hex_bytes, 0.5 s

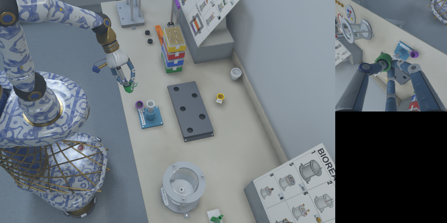R -95 977 717, 37 82 -42, -5 47 88, 3, tips 0 -11 146, 8 4 146, -8 5 145. Base. Camera 2013, 5 85 52, 100 -6 0

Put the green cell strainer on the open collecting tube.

800800800800800800FFF800800800800800800800800800B6A800801
